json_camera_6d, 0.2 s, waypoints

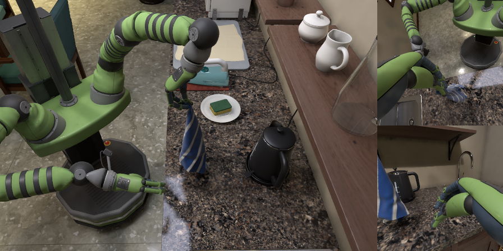R -111 206 953, 62 23 75, 74 16 -65, 30, tips 14 18 147, 23 64 144, 6 64 144. L -2 -73 879, 28 57 78, 92 -40 -4, 0, tips 15 -35 146, 24 -48 144, 7 -49 144. Camera 991, 1 -65 -76
{"right": {"position": [-0.111, 0.206, 0.953], "rotation": [0.271, -0.960, 0.068, 0.739, 0.162, -0.654], "gripper": 0.030, "thumb": [0.014, 0.018, 0.147], "index": [0.023, 0.064, 0.144], "middle": [0.006, 0.064, 0.144]}, "left": {"position": [-0.002, -0.073, 0.879], "rotation": [-0.289, -0.722, 0.628, 0.917, -0.398, -0.035], "gripper": 0.000, "thumb": [0.015, -0.035, 0.146], "index": [0.024, -0.048, 0.144], "middle": [0.007, -0.049, 0.144]}}

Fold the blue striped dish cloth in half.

{"right": {"position": [-0.118, 0.198, 0.953], "rotation": [0.381, -0.923, -0.045, 0.648, 0.302, -0.699], "gripper": 0.030, "thumb": [0.014, 0.018, 0.147], "index": [0.023, 0.064, 0.144], "middle": [0.006, 0.064, 0.144]}, "left": {"position": [-0.001, -0.095, 0.877], "rotation": [-0.363, -0.706, 0.607, 0.902, -0.429, 0.041], "gripper": 0.000, "thumb": [0.015, -0.042, 0.146], "index": [0.022, -0.042, 0.142], "middle": [0.006, -0.045, 0.142]}}
